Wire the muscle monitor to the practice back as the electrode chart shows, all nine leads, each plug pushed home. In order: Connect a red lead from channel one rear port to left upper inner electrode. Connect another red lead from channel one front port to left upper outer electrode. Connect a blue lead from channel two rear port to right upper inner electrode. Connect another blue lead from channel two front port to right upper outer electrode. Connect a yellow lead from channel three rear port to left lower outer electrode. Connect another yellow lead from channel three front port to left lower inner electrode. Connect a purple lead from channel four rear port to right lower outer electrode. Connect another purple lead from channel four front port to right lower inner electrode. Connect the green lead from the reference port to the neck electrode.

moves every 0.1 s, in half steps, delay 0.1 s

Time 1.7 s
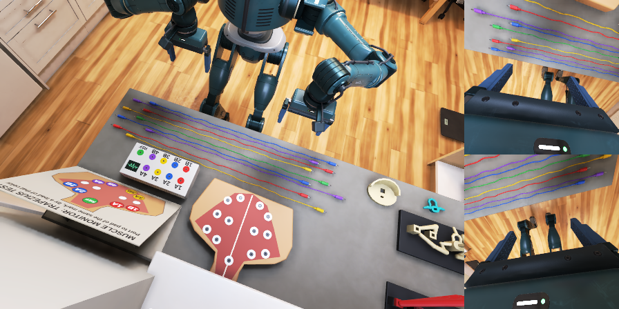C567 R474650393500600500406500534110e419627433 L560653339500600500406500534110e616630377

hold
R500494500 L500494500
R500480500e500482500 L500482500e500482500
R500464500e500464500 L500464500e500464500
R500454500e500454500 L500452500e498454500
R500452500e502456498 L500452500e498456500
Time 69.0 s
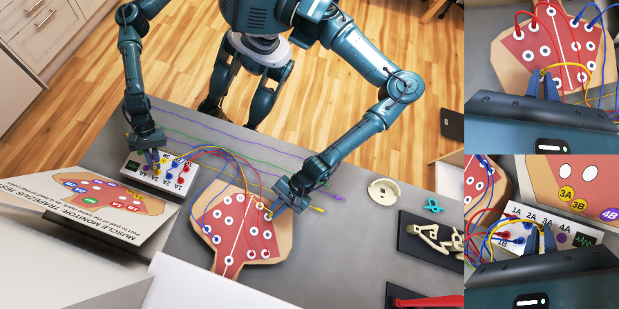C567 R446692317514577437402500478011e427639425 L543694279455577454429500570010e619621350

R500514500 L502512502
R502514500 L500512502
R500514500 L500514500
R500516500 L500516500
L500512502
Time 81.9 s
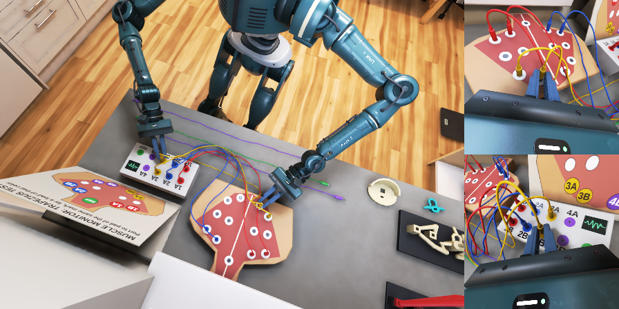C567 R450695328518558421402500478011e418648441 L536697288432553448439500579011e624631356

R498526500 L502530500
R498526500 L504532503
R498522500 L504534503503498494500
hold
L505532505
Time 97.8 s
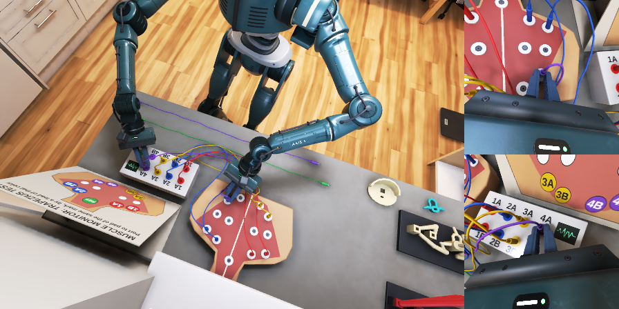C567 R435698321514575436402500478010e424640429 L508700293460575448421500561010e599636341

R500510502 L500508502
R500504502 L500502502
R500500502 L500498502
hold
hold
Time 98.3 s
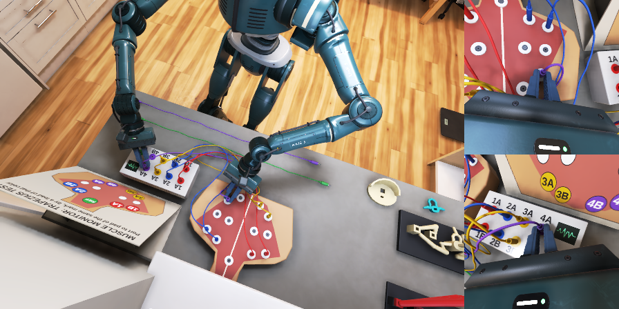C567 R435698321514576437402500478010e423640429 L508700293461577449421500561010e599635341

R500500502502500500515 L500498502502500500515
R500500502502500500509 L500498502502500500509
R500498500500500500500
hold
R498490510 L507486505
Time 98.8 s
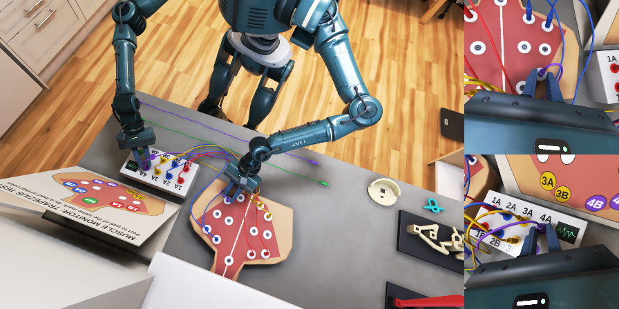C567 R435698321514577437402500478019e423639429 L508699293461577449421500561019e599635341

R492476531502498502500 L517460519500500498500
R487466550509496508500 L527440531501504492500
R485468560516490513500 L532432538504512480500
R487476563521486518500 L539436540507518473500
R487482563525484521500e479454516 L544442539510520469500
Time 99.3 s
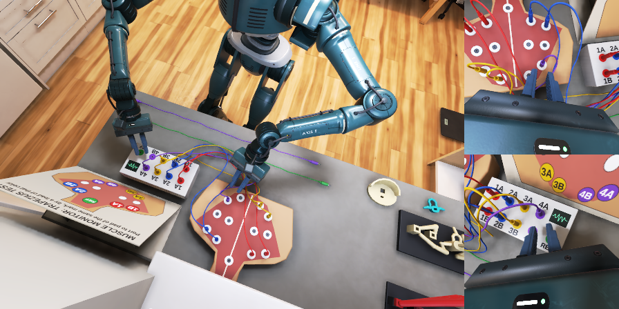C567 R432690334511584446404494471019e415632437 L516685302467583454426508567019e606627343

R485484560525484521500 L550452538510518467500e519464506
R485488558525484521500 L556462537510518467500e521470508
R488492557527484521500 L559474535510520467500e517474507
R488494553527484521500 L561484534510520465500e517482507
R487492550525486521496 L561492532510520465496
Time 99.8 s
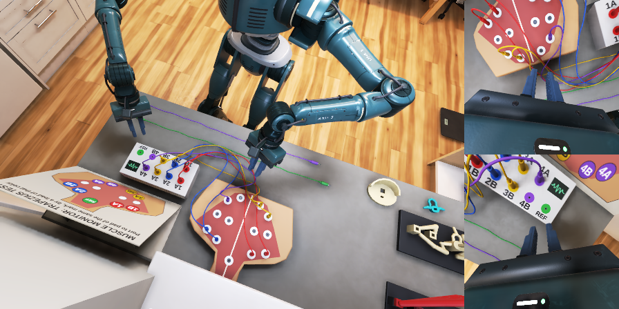C567 R428687350499595468412483455019e412622440 L531675311487593466444521580019e612620345

R487494550525486521500 L562498530512520468500
R487496548525484521500 L560502527510520467500
R489500549525484521500 L558504525510520467500
R489500547525484521500 L556506525510518467500
R489502547525484521500 L556508525510518467500
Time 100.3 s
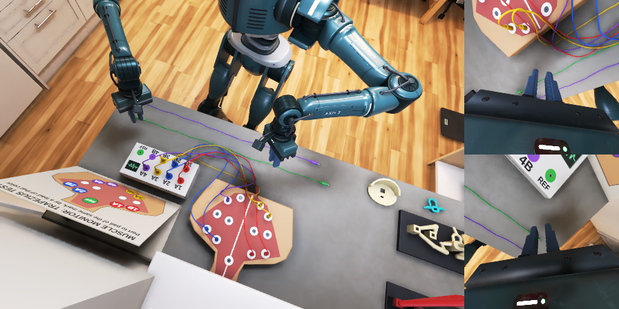C567 R425686365481598490425479437015e411617440 L548675320513596476470527592015e615619347

R487502546524486523500 L556512525510520467500
R489504547524486523500 L556514525510520467500
R489504547525484521500 L555516522508518467500
R489506547525484521500 L555518522508518469500
R489510547525486521500e508486487 L555522522510520469500
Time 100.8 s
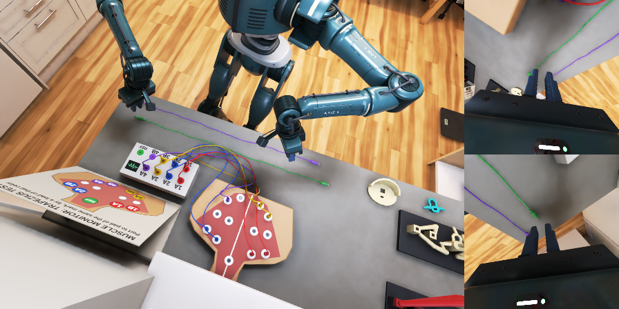C567 R422687376463593506439481424015e412614438 L562679325535591479493524597015e617620348

R489512547525486521500e508488487 L555526522510520467500
R489514547525484521500e506496491 L555528520510518467500
R491518549525484521500e506508489 L555530522510518469500
R491524547525486521500e509510485 L555536522508520469500
R490530545525486521500 L553542522508520469500
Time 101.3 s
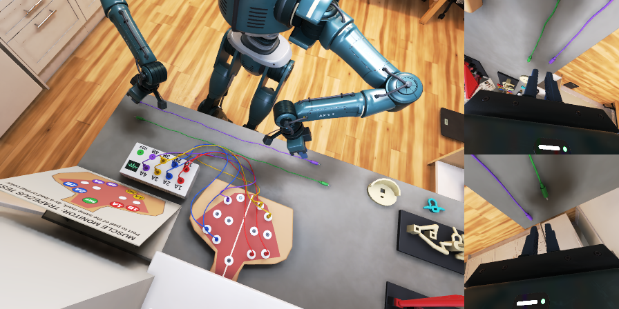C567 R419693391442579521455490411015e414614435 L579689332559578478519513597015e618622349

R490534543523486520500 L549548519510518469500
R493538537521486518500 L542552516509516473500
R495538530518490515500 L532552514506514477500
R497536518512492512500 L521546510503510482500
R498534512509494508500 L513542506502506490500
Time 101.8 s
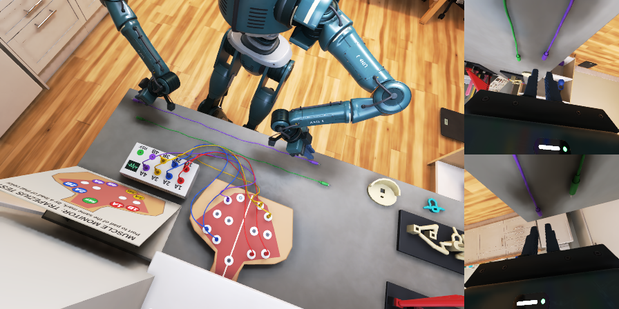C567 R417702398429566525465498406015e418620431 L588701336571565474533501594015e614628347

R499534508 L508538503
R499526504 L502530502
R500514500 L500516502
hold
R500502500
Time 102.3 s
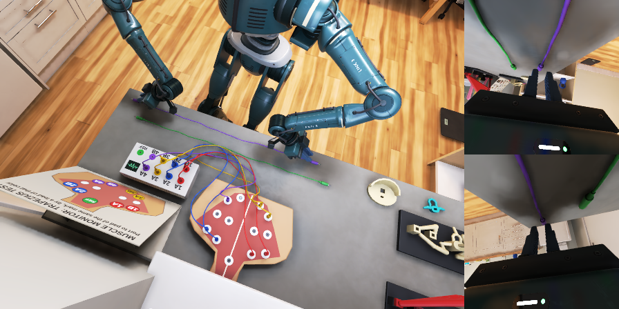C567 R417707399428564526466500406015e419624429 L589707337572564474534500594015e612631346

hold
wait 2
R481504503 L518506489
R464510506 L534512480500502498500
R468516508 L532518483
R480520507 L518520491
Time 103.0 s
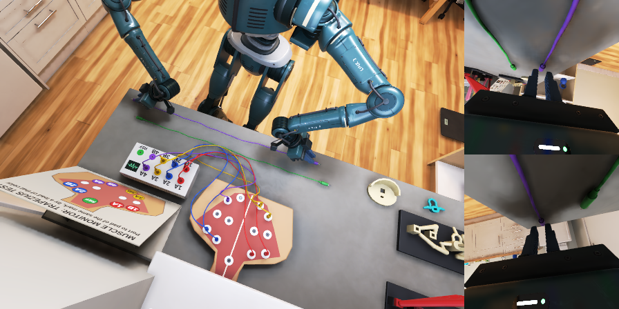C567 R411709400428565526466500406015e417625432 L594710334572564473535500594015e615630348

R491518502 L509518498
R498514502 L504514501
L500508500
R500504500
L500506500502500502500
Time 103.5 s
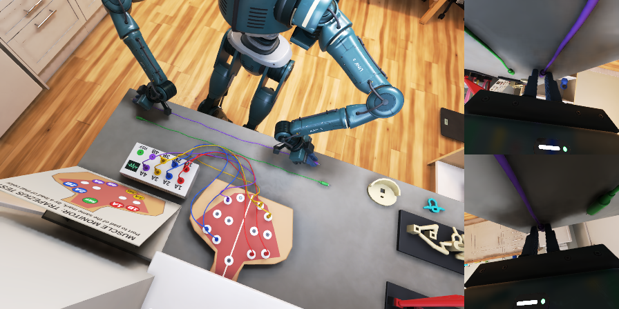C567 R410712401428564526466500406015e417627432 L595712333573563473534500594015e614631348

R500504500500500500485 L500506500502500502485
hold
hold
R500504498
hold
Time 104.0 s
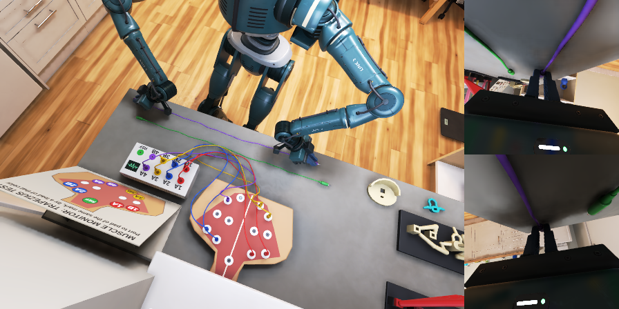C567 R410712401428564526466500406010e417627432 L595712333572564474534500594010e614631348

hold
R501480494496502497500 L498476498499498504500
R502456490493504493500e488464510 L494446497496494509500
R504442489488508488500e480452523 L487426494493488517500
R509444483481512484500e478458529 L477424492490482523500e533462520
R511450474479514482500 L468430486489478526500
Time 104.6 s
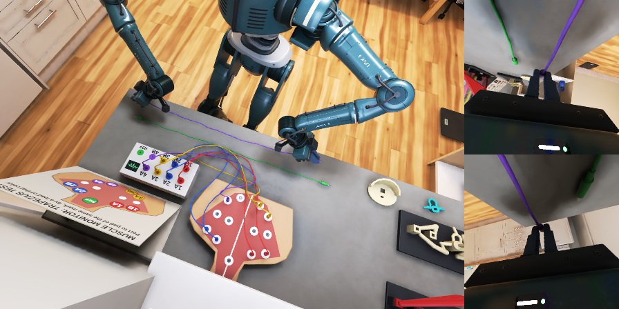C567 R411703399434571524462496408010e413618436 L593700332567570476528507596010e622624352

R512458470479516480500 L464440483489478526500
R514464466477516480500 L461448481487478528500
R515468464477514480500 L457452480487478528500
R515474464477514482500 L455460480487478528500
R515478462477514482500 L455466480487478528500
